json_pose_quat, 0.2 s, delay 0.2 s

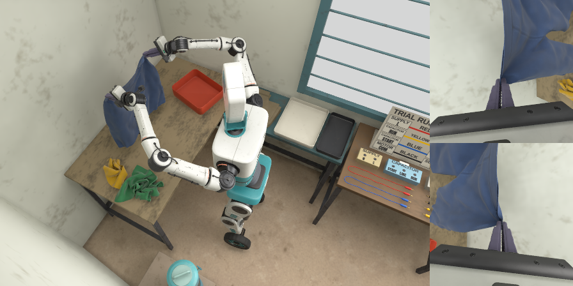R 678 -300 1341, 88 2 -47, 47 -16 87, 4. L 728 29 1342, 86 -21 -47, -47 3 -88, 3. Base. Camera -177 820 2596, 21 -48 -85, -94 -33 -4
{"right": {"position": [0.678, -0.300, 1.341], "rotation": [0.325, 0.649, 0.560, 0.398], "gripper": 0.004}, "left": {"position": [0.728, 0.029, 1.342], "rotation": [0.302, -0.558, 0.649, -0.419], "gripper": 0.003}, "base": [0.000, 0.000, 0.000]}

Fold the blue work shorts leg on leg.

{"right": {"position": [0.678, -0.300, 1.342], "rotation": [0.326, 0.649, 0.559, 0.399], "gripper": 0.000}, "left": {"position": [0.728, 0.030, 1.343], "rotation": [0.303, -0.558, 0.649, -0.420], "gripper": 0.000}}
